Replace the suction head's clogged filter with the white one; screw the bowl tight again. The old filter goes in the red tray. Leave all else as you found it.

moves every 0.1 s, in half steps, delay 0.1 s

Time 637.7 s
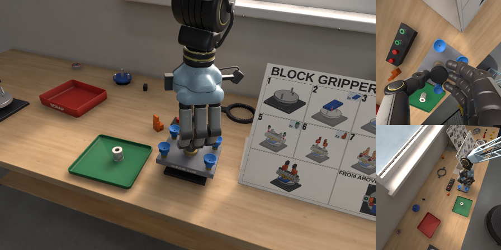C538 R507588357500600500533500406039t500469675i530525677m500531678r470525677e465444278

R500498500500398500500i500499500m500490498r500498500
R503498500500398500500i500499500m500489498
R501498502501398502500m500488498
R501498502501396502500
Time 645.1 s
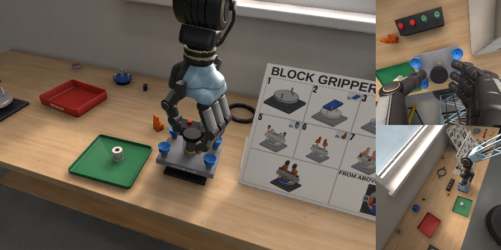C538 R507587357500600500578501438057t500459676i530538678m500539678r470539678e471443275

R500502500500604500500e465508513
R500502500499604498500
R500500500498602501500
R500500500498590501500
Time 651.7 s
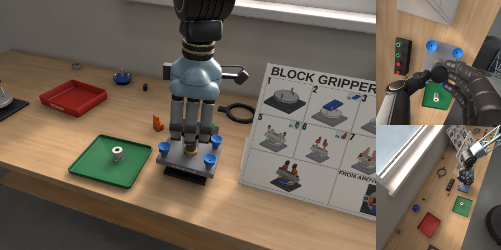C538 R507584357500600500491500400038t500470676i530523677m500532679r470523677e533458259

R505428494t500511497i500498500m500485497r500498500
R520428480498504501500
R537440463498512501500
R559464442498522501500
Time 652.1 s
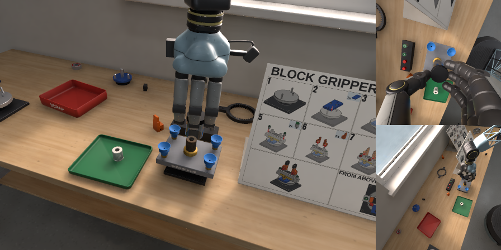C538 R510571354500600500489500401038t500471676i530521677m500532680r470522677e530452252

R574482425500530500500
R584496418500538500500
R584504418498542501500
R574524425498544501500
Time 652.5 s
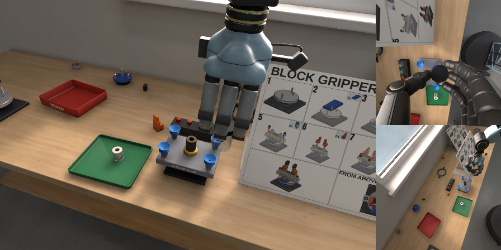C538 R524567339500600501468501405038t500471676i530521677m500533680r470521677e529445238

R565546437498542501500
R547576453498542501500
R532596469500544500500e524522519
R515604484499544498500
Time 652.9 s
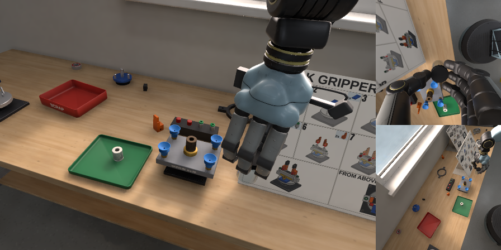C538 R536578328499600500441499419038t500471676i530521677m500533680r470521677e530443231

R505598494499544498500
R500580500500542500500
R498564501500542500500
R499542498500538500500
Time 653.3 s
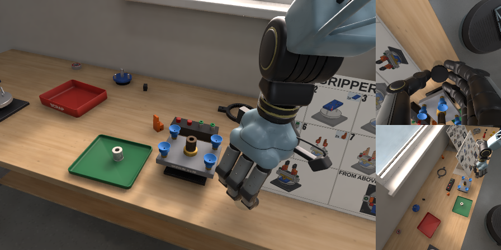C538 R538597327499600500420499440038t500471676i530521677m500533680r470521677e534449240

R499528498500532497500
R500516500500522497500
R500508500500512500500
hold
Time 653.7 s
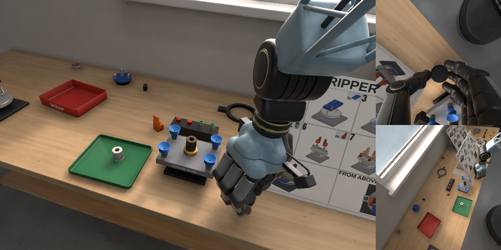C538 R538602327500600500409500458038t500471676i530521677m500532680r470521677e533450245

hold
hold
R497502500500498497500t500507498m500488497
Rt500502499m500496499
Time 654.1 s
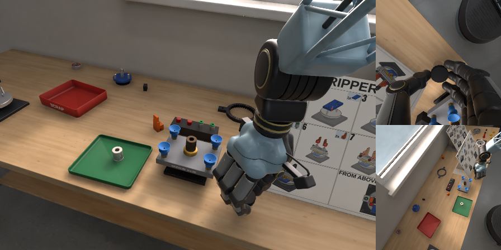C538 R538602327499600500409499459038t500471676i530521677m500533680r470521677e533450245

Rt500499500m500501500
R500502500i500501500r500501500
R500502500500498500500i500502500m500501500r500502500
R500498500t500499500m500501500
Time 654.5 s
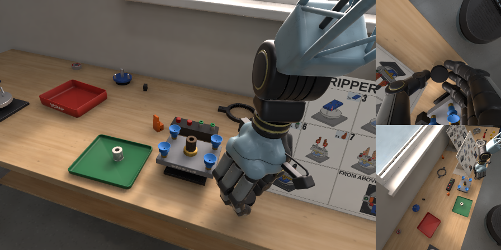C538 R538603327500600500409500458041t500469676i530521677m500534680r470521677e532450245

R500488500t500497500i500504500m500503500r500504500
R500470500t500493500i500509501m500506500r500509501
R497444502t500490500i500513501m500507499r500513501
R494422505i500513501m500505499r500513501
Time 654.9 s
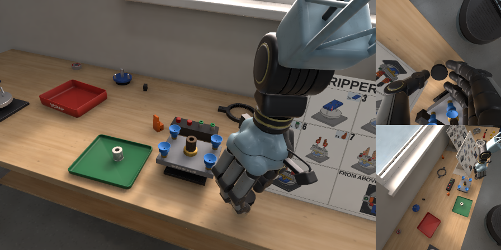C538 R537599327500600500409500458049t500466676i530527677m500538680r470527677e531449244

R480412520m500501499
R461418538m500498499
R438444561
R424470576
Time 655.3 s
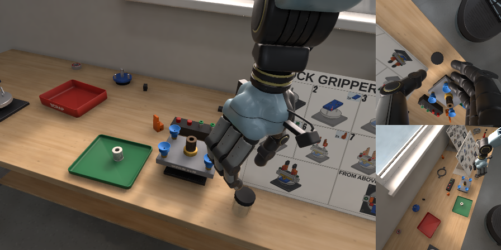C538 R532582332501600501409501458057t500459676i530537678m500540678r470538678e524442239

R417492583i500501500
R417500583
R426502575
R436506562
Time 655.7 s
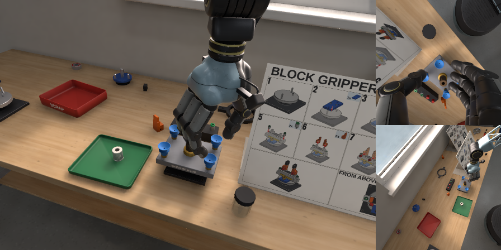C538 R516580348500600500409500458057t500459676i530538678m500539678r470538678e520444251

R456510545
R471512529e502516526
R485512513
R495508506
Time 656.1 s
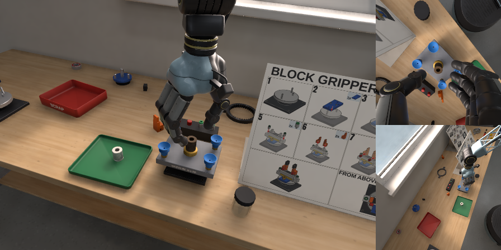C538 R508582356501600500409500458057t500459676i530538678m500539678r470538678e518448260

R498504501
hold
hold
hold
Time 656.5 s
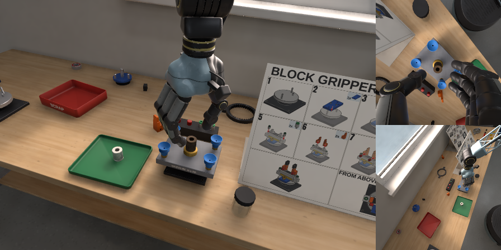C538 R507583356500600500409500458057t500459676i530538678m500539678r470538678e519449261

R502514499t500503500i500499500m500498500r500499500
R502528499t500506500i500495500m500495500r500495500
R503540500m500495500
R503536500t500506500i500495500m500495500r500495500
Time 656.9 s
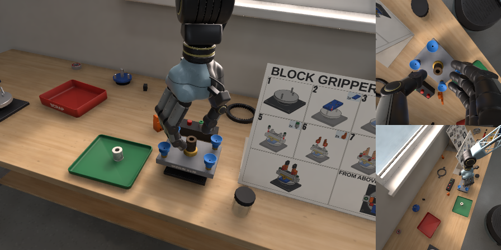C538 R507587356500600500409500458051t500462676i530536678m500536678r470536678e519450262

R502526499t500506499i500495500m500495500r500495500
R500514497501500502500t500502499i500500501m500499500r500500501
R500506497t500505499i500498500m500498500r500498500
R502502499t500501500
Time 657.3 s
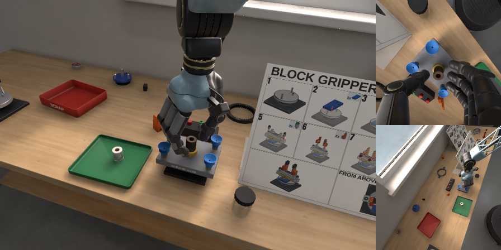C538 R508591356500600500409500458042t500467676i530532678m500532678r470532678e521452264

Rt500501500
Rt500504499i500497499m500497499r500497499
Rt500500501i500499500m500499500r500499500
Rt500503500i500499500m500498500r500499500
Rt500501501i500498501m500498501r500498501
Rt500505500i500495500m500494500r500495500
Rt500505500i500491500m500491500r500491500
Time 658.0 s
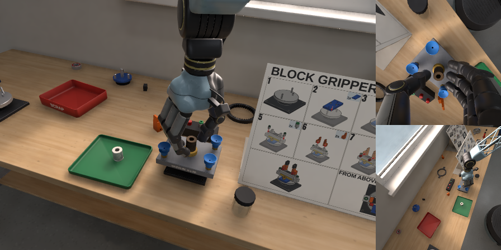C538 R508592356500600500409500458035t500471676i530529678m500529678r470529678e521453264

Rt500505500i500495500m500494500r500495500
Rt500505500i500495500m500495500r500495500
Rt500505500i500495500m500496500r500496500
Rt500502500i500499500m500498500r500499500
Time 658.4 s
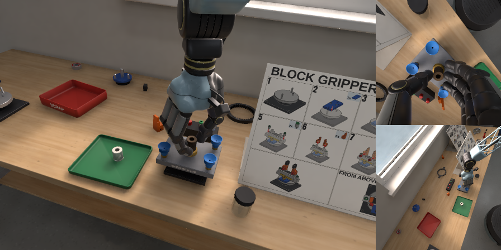C538 R508592356500600500409500458023t500476676i530522678m500522678r470522678e521453264

Rt500504498i500499499m500497498r500499499
Rt500503498m500497498
Rt500505498i500497499m500495498r500497499
Rm500494499
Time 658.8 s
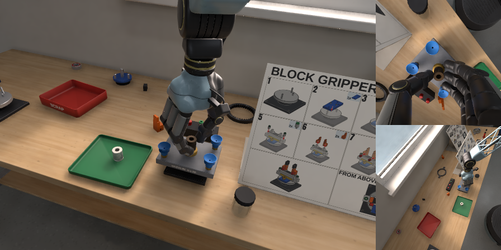C538 R508592356500600500409500458022t500477675i530520677m500523678r470520677e521453264

Ri500498500
hold
hold
R500488500
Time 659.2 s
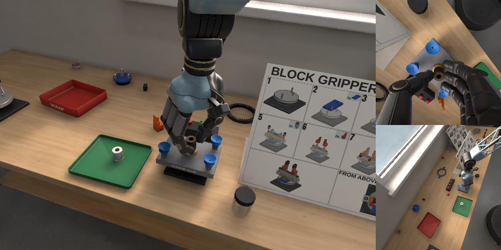C538 R508592356500600500409500458021t500478675i530518677m500522679r470518677e521453264

R498472501499500498500
R494450505
R481438511
R455440530
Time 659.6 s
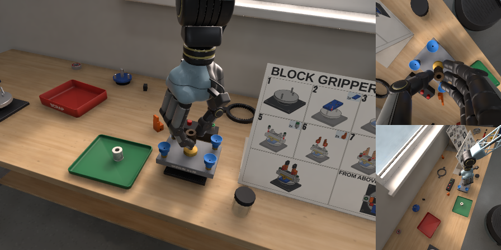C538 R507585357500600500409500458021t500478675i530518677m500522679r470518677e519451262

R426456552
R399478572
R388492580
R383498584
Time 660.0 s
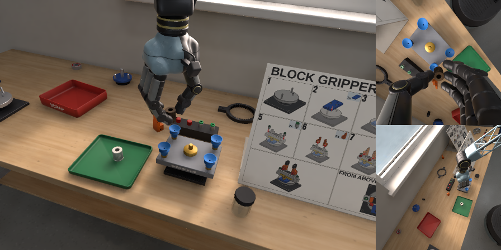C538 R492577368500600500409500458021t500478675i530518677m500522679r470518677e513450267

R381500585
R381500585e452546580
R381500585
R383500584
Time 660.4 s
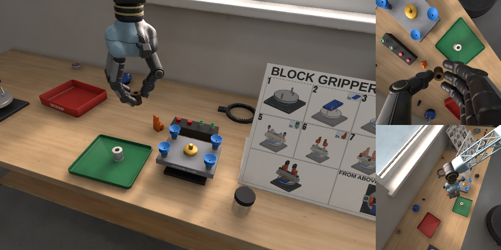C538 R468577384500600499409500458021t500478675i530518677m500522679r470518677e503458283

R380502583
R380500583
R381500585
R383500584
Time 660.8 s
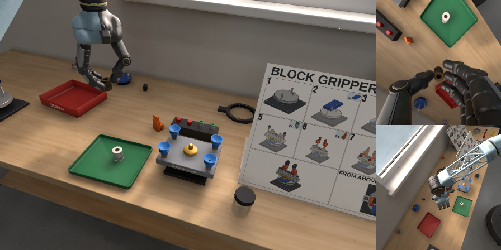C538 R444577401501600499409500458021t500478675i530518677m500522679r470518677e489469299

R383502584
R389502579503502500500
R397504576
R411522565503500500500
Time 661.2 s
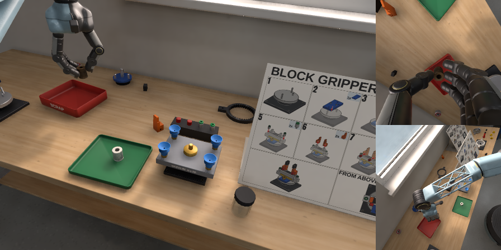C538 R421578417500600499409500459021t500478675i530518677m500522679r470518677e470485312

R423546554
R447566539
R471572524
R489562513
